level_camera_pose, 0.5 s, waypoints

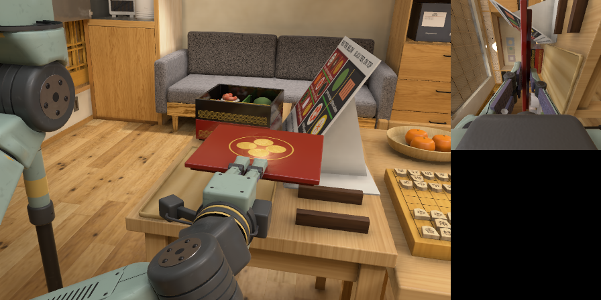R 41 246 531, 25 0 97, 0 100 0, 13. Base. Camera 1133, 1 37 93, 100 -2 0
R510561383525500597500600500013 B500500500

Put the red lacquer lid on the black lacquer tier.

R486555399529499596500600501000 B500501500
